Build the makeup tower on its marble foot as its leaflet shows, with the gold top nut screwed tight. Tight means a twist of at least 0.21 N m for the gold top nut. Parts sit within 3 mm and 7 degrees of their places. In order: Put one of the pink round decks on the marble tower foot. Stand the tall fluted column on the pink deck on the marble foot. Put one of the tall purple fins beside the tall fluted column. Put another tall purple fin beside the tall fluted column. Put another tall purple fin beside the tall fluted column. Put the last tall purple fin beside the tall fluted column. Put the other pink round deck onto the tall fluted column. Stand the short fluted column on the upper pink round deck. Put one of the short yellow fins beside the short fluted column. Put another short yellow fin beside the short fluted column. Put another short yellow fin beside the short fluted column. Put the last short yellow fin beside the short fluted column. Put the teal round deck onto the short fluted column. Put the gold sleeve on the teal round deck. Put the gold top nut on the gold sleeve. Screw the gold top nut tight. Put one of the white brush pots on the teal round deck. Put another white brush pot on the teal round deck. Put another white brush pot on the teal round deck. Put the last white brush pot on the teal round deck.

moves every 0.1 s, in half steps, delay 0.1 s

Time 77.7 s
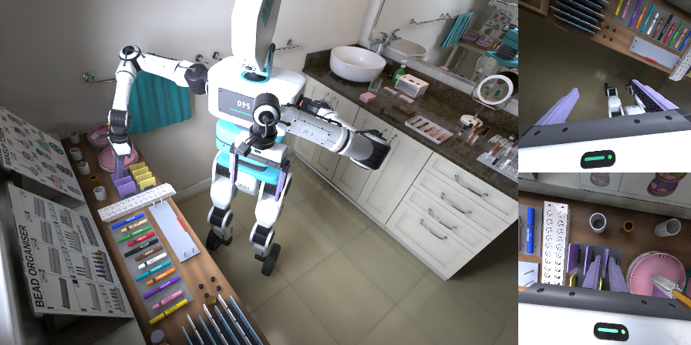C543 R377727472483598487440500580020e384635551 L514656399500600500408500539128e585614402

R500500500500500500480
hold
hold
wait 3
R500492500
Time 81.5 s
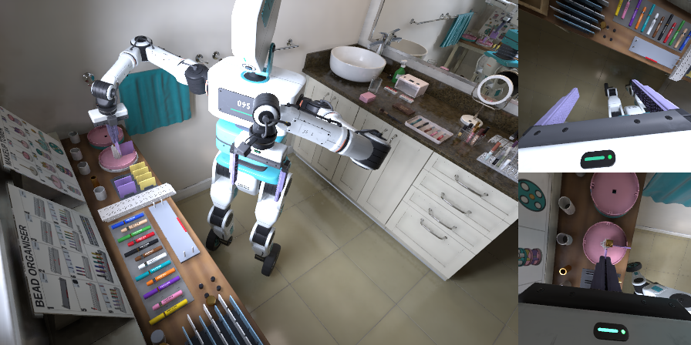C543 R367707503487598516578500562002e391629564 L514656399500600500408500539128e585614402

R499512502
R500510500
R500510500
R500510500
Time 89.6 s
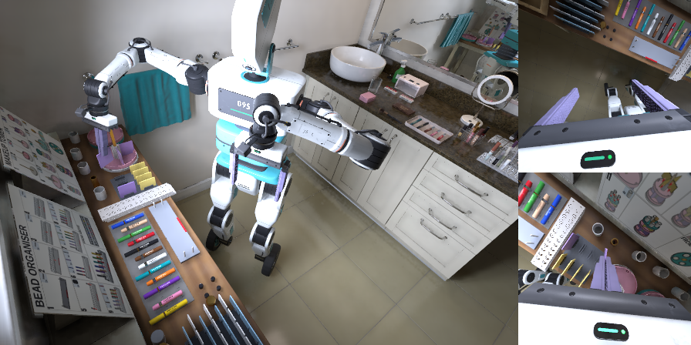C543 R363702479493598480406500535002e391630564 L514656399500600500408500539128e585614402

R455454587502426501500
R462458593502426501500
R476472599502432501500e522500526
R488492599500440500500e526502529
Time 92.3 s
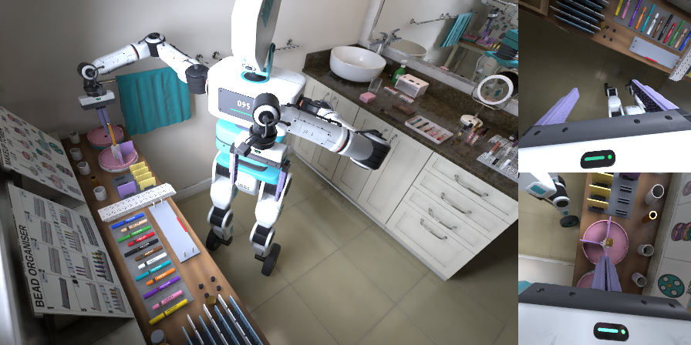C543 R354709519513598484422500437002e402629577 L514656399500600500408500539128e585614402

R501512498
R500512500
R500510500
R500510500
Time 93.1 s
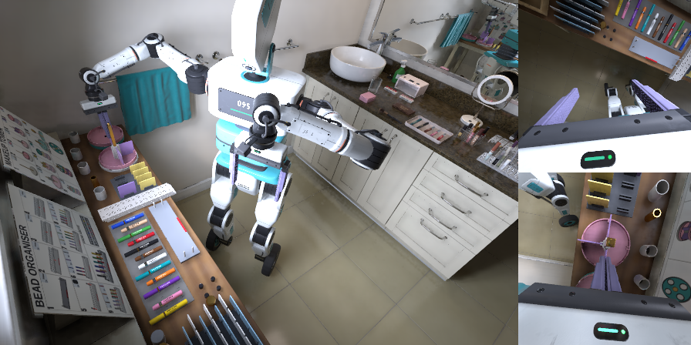C543 R354714519513598484422500437002e401629576 L514656399500600500408500539128e585614402

R500510500
R500512500
R501512498
R501510498
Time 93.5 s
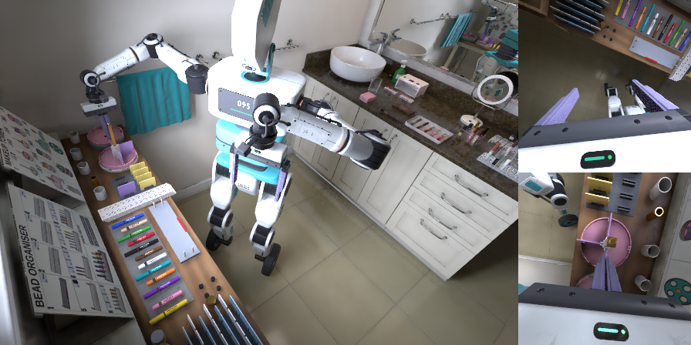C543 R355717518513598484422500437002e401629576 L514656399500600500408500539128e585614402

R500510500
R500510500
R500512500
R500512500
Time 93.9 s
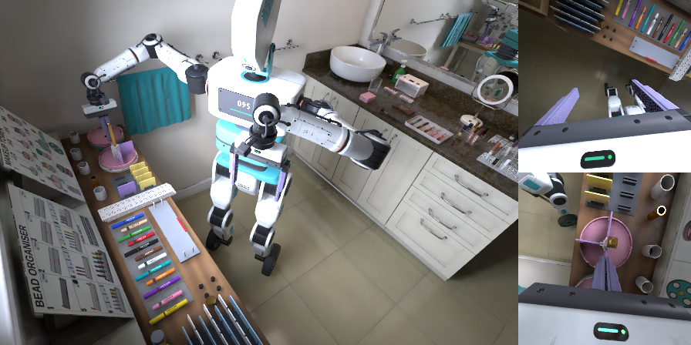C543 R355719518513598484422500437002e400629575 L514656399500600500408500539128e585614402

R500510500
R500510500
R500512500
R500512500
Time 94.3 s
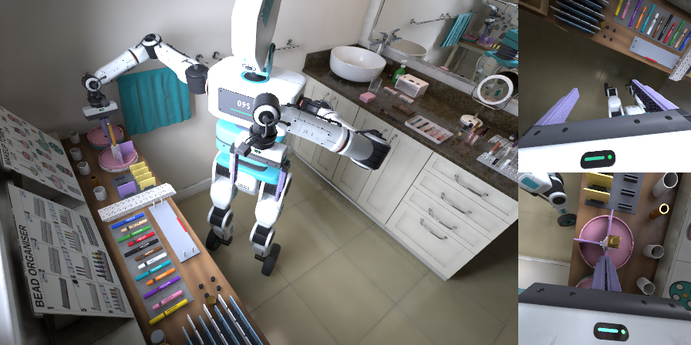C543 R355721518513598484422500437002e400629575 L514656399500600500408500539128e585614402

R500510500
R500506500
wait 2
R500502500500500500518
hold
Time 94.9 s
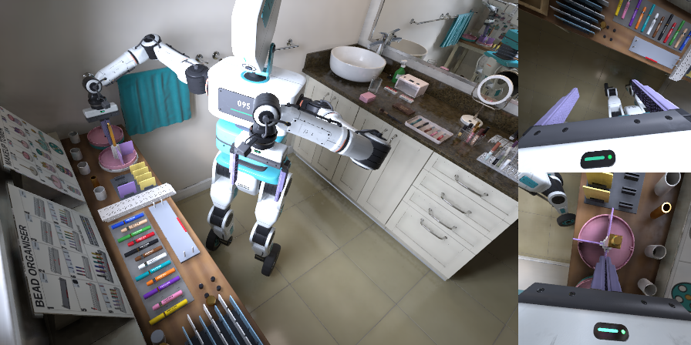C543 R355723518513598484422500437002e399630574 L514656399500600500408500539128e585614402

hold
hold
R500494500
R500482500e506506508
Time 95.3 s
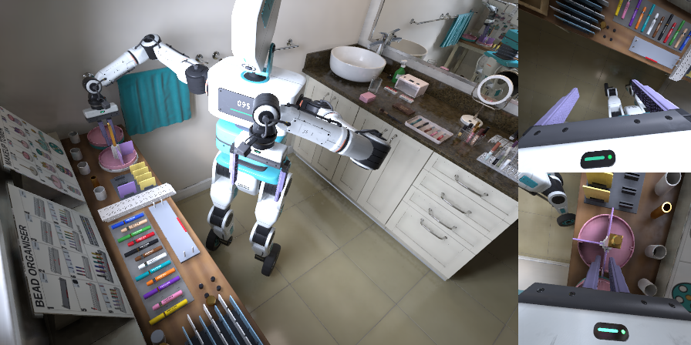C543 R355723518513598484422500437020e399630574 L514656399500600500408500539128e585614402

R497466500500498500500
R490448497500492500500
R477436487500484500500
R458434466500472500500
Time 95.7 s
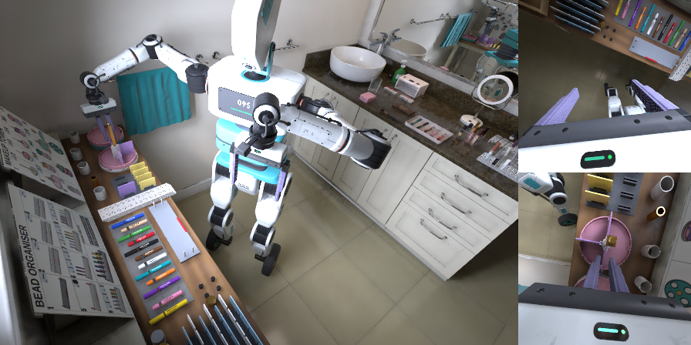C543 R354716518513598484424500435020e400630575 L514656399500600500408500539128e585613401

R449442442501462498500
R460460416501454498500
R481480397500448500500
R508496390502442501500
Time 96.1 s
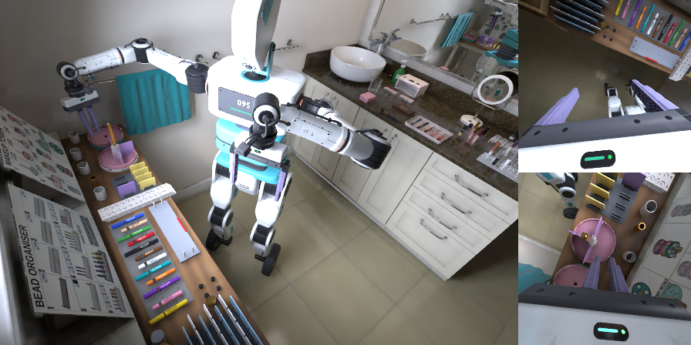C543 R344703506518598488445500417020e390632562 L514656399500600500408500539128e585613401

R533508390502438501500
R554516394499436502500
R567520402499436502500
R580522413500436500500
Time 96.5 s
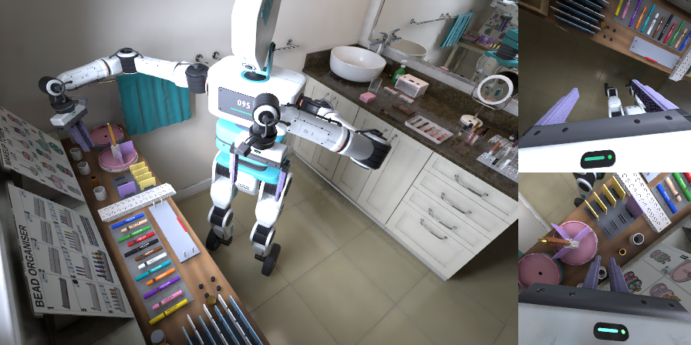C543 R351704482521598498489500401020e381636544 L514656398500600500408500539128e585613401

R588526422500438500500
R594526432498444499500
R600526445498450499500
R602524457500456500500
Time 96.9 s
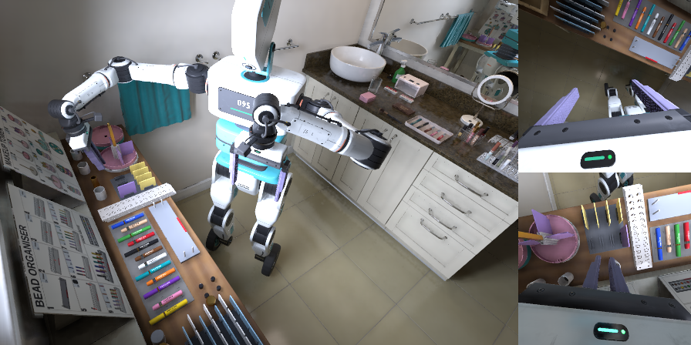C543 R373711462519598509540500408020e378640528 L514656399500600500408500539128e585613401

R591524471500466500500
R564526485498480499500
R535526498498492499500e499500492
R514520501
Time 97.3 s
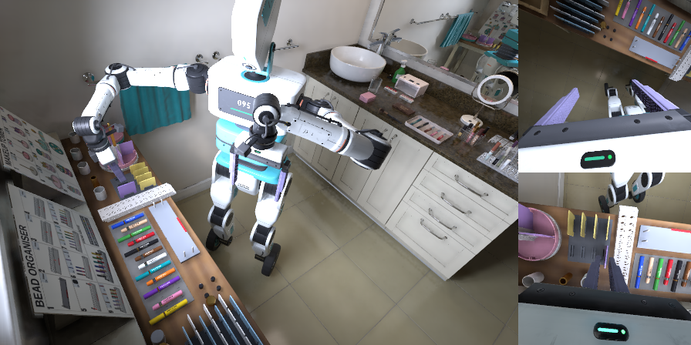C543 R390716457516598513559501419020e378642523 L514656399500600500408500539128e585613401

R503514500498500499500
R500510500
R498506499
hold
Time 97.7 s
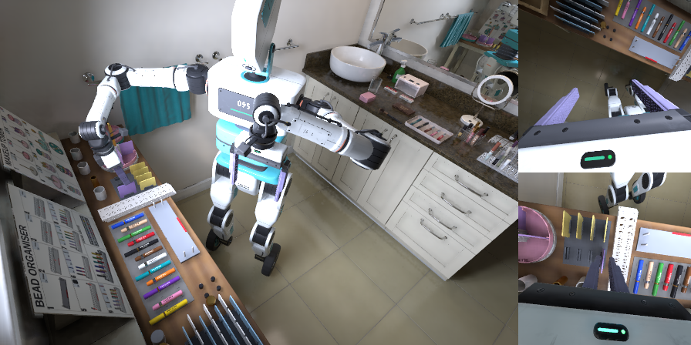C543 R391719457517598512560500420020e378642523 L514656399500600500408500539128e585614402

hold
R497512503
R493522505
R493528505
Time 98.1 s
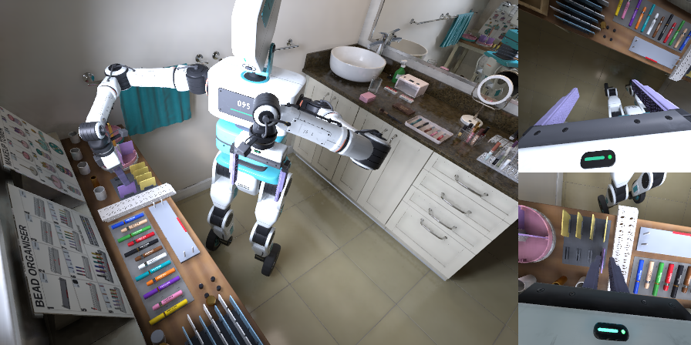C543 R391720457517598512560500420020e378642523 L514656399500600500408500539128e585614401

R497530500
R500524500500498500500
R500514500
R500506500
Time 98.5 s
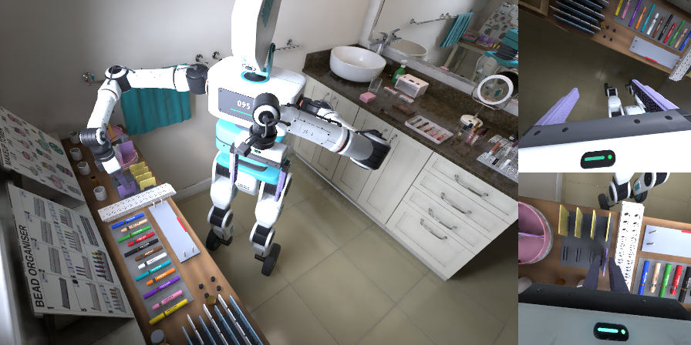C543 R390727458517598512560500420020e378644523 L514656399500600500408500539128e585614401

hold
hold
R500500500500500500480
hold
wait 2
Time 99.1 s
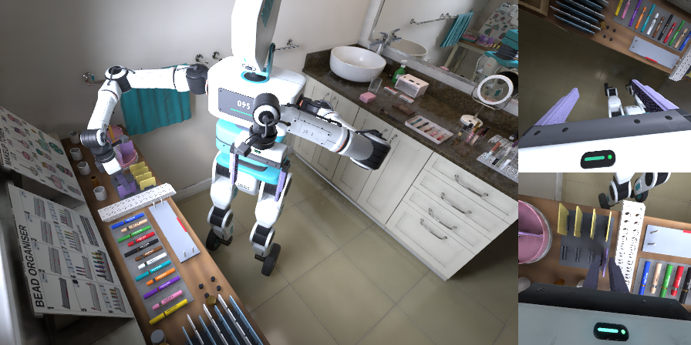C543 R390727458517598512560500420020e378644522 L514656399500600500408500539128e585614402

hold
hold
R500492500
R500478500
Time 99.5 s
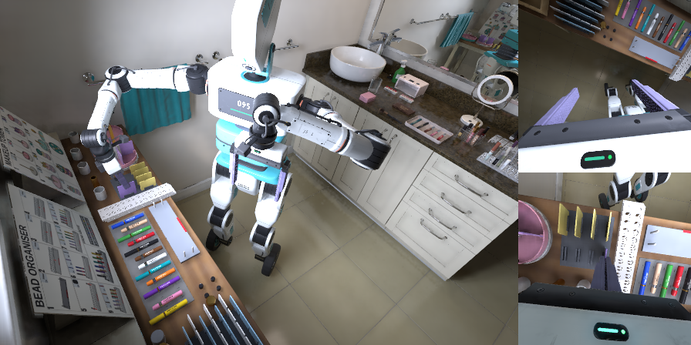C543 R390727458517598512560500420002e378644522 L514656399500600500408500539128e585614402

R492458509
R478436526
R462428549
R447436571
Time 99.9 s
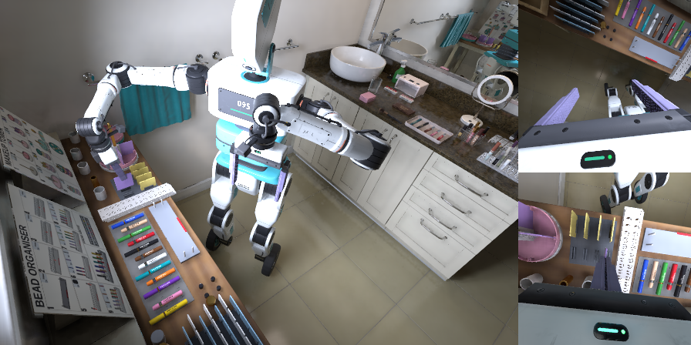C543 R386716462516598512560500420002e378641527 L514656398500600500408500539128e585614402

R434446583501498498500
R429454589
R428462591503498500500
R427468592502498501500
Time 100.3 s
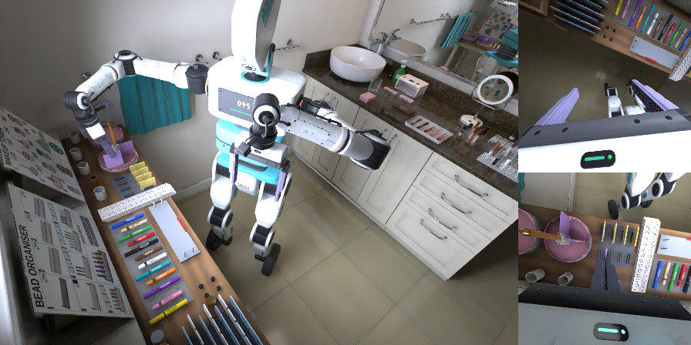C543 R372704481517598512561499421002e381636543 L514656399500600500408500539128e585614402

R436476582502498501500
R452488562
R465496546
R469496541
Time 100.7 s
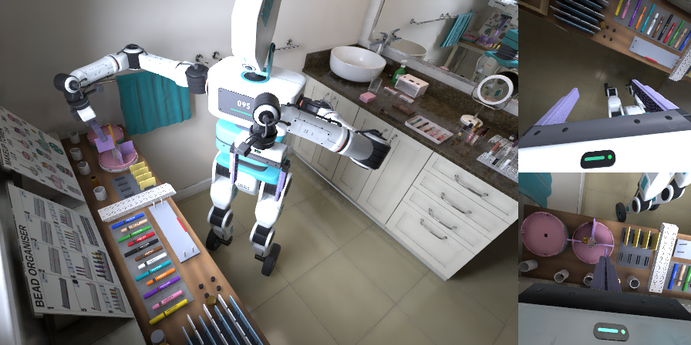C543 R359700497517598513562499421002e385634553 L514656399500600500408500539128e585614402

R471502536
R476516529
R483522520
R494520508
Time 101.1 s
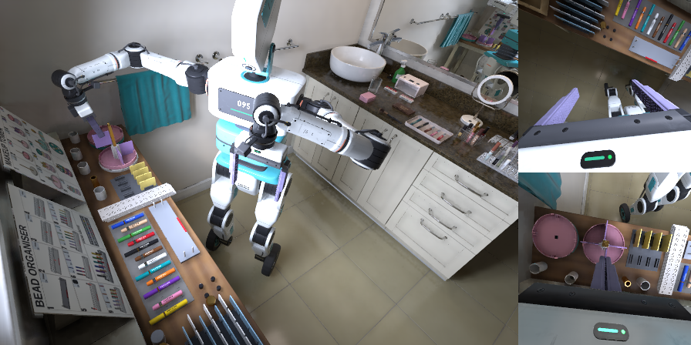C543 R353702504517598513562500421002e386633556 L514656399500600500408500539128e585614402

R499514502
R500508500
R501504498
R501502498
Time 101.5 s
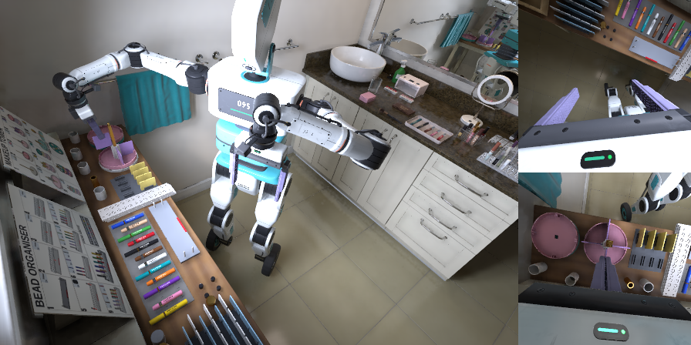C543 R353705505516598513562500421002e386633556 L514656399500600500408500539128e585614402

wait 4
R498500499500498500500
R498504499500496500500
R498506499
R498510499
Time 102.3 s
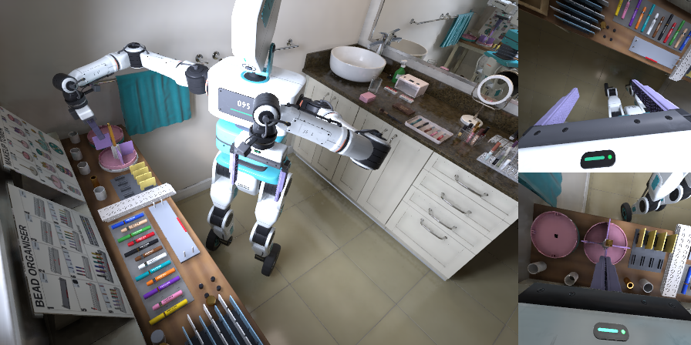C543 R353705504516598513563500422002e386633556 L514656399500600500408500539128e585614401

R500512500
R500510500
R500510500
R500512500
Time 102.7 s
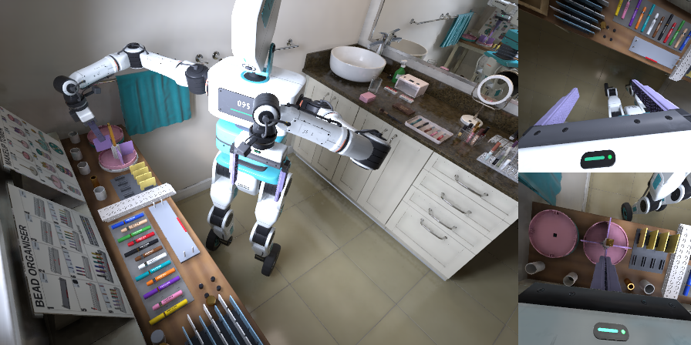C543 R353707504516598513563500423002e386633555 L514656399500600500408500539128e585614401

R500512500
R500510500
R500510500
R502510501
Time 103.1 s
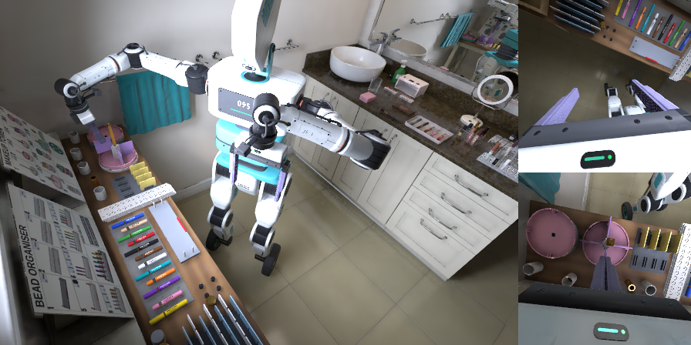C543 R353710504516598513563500423002e386633555 L514656399500600500408500539128e585614401

R502512501
R500512500
R500510500
R500510500
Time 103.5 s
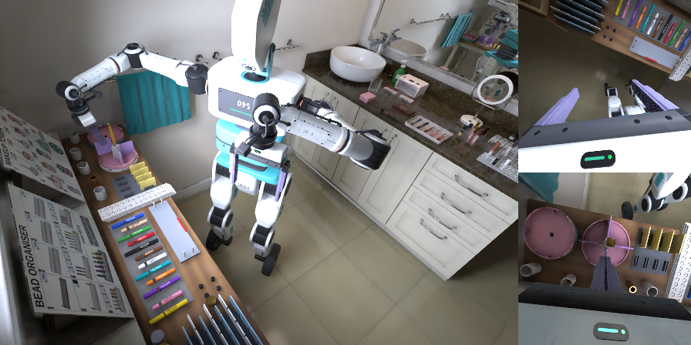C543 R353712504516598513563500423002e386633555 L514656399500600500408500539128e585614402

R500512500
R500512500
R500510500
R500510500
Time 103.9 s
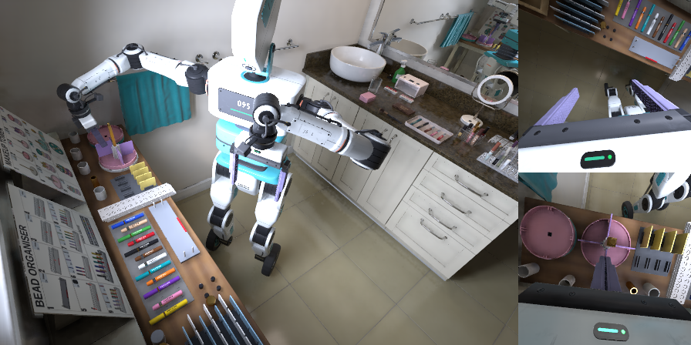C543 R353715504516598513563500423002e385634555 L514656399500600500408500539128e585614402

R500510500
R500510500
R502512501
R502512501
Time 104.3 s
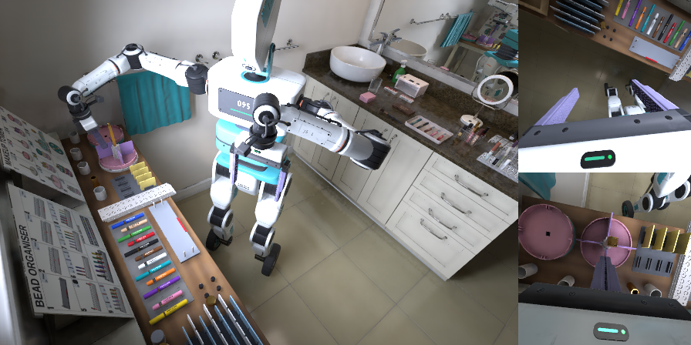C543 R353717504516598513563500423002e385634554 L514656399500600500408500539128e585614402

R500510500
R500510500
R500512500
R500512500
